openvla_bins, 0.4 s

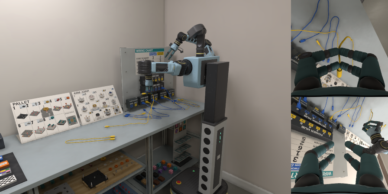R 206 -371 1792, -56 78 28, -12 25 -96, 25, tips 19 -20 131, 19 20 131, -19 20 131, -19 -20 131. L 33 -18 1655, 3 97 25, 5 25 -97, 0, tips 19 5 110, 19 -7 110, -19 -6 109, -19 7 109. Base. Camera 626, -2 -97 -25

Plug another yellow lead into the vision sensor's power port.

127 128 128 128 128 128 57 128 128 128 128 128 128 128 128 128 128 128 128 128 128 128 128 128 128 0 128 128 128 128 128 128 128 128 128 128 128 128 123 129 116
